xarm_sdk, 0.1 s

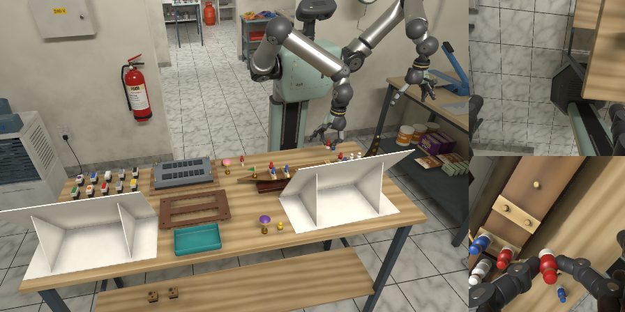R 474 -41 141, -4 -6 -100, -78 -62 7, 11, tips 0 -14 144, 23 78 145, 0 15 146, -23 78 145. L 418 344 266, 0 0 -100, 0 -100 0, 126, tips 0 76 145, 23 -102 129, 0 -74 147, -23 -102 129. Base. Camera 1442 -633 850, -80 15 -58, 20 98 -3
right.set_servo_cartesian([474.3, -41.2, 140.9, 176.1, -1.3, -51.6])
right.set_gripper_position(77)
right.move_thumb(0.0, -14.0, 144.0)
right.move_index(23.0, 77.6, 145.5)
right.move_middle(0.0, 15.2, 145.6)
right.move_ring(-23.0, 78.1, 144.7)
left.set_servo_cartesian([417.6, 343.7, 265.8, 179.9, 0.1, 0.0])
left.set_gripper_position(850)
left.move_thumb(0.0, 75.5, 145.0)
left.move_index(23.0, -102.4, 129.2)
left.move_middle(0.0, -74.1, 146.5)
left.move_ring(-23.0, -102.4, 129.2)
base.move(0.0, 0.0, 0.0)

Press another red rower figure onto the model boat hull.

right.set_servo_cartesian([491.7, -46.5, 138.2, 175.9, -0.8, -42.6])
right.set_gripper_position(0)
right.move_thumb(0.0, 2.2, 136.0)
right.move_index(23.0, 77.5, 145.5)
right.move_middle(0.0, -11.3, 132.5)
right.move_ring(-23.0, 77.7, 144.9)
left.set_servo_cartesian([417.9, 343.7, 265.6, 180.0, 0.1, 0.0])
left.move_thumb(0.0, 75.7, 144.9)
left.move_index(23.0, -103.1, 128.7)
left.move_ring(-23.0, -103.1, 128.7)
base.move(0.0, -0.1, 0.0)
